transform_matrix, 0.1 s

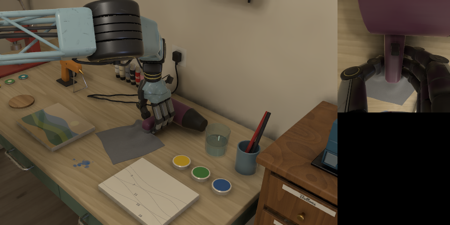R 827 -33 785, 0 -1 -100, 0 -100 1, 32, tips 0 -29 176, 30 26 178, 0 26 178, -30 28 178. Camera 40 -830 1534, 62 57 -53, 69 -73 2
matrix: 1.000 0.004 0.003 0.827 0.004 -1.000 -0.010 -0.033 0.003 0.010 -1.000 0.785; gripper: 0.032; thumb: 0.000 -0.029 0.176; index: 0.030 0.026 0.178; middle: 0.000 0.026 0.178; ring: -0.030 0.028 0.178

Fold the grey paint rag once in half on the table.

matrix: 1.000 0.003 0.007 0.832 0.003 -1.000 -0.008 -0.033 0.007 0.008 -1.000 0.797; gripper: 0.017; thumb: 0.000 -0.004 0.166; index: 0.030 0.013 0.174; middle: 0.000 0.012 0.174; ring: -0.030 0.012 0.174
